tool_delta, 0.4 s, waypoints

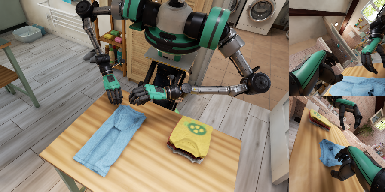R -101 688 668, 12 96 -23, 45 -26 -85, 39, tips 14 20 125, 21 74 126, 4 74 126, -13 74 122, -28 76 109. L -5 573 554, -74 66 -13, 65 75 13, 40, tips 15 -19 125, 21 -74 125, 4 -75 125, -13 -75 122, -27 -77 109. Base. Camera 745, 4 70 71, 100 -6 0

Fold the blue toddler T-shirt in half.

R500500500500500500501t500500500i500500500m500499500r500500500l500500500 L482556519470493497499t500500500i500500500m500501500l500501500 B500500500
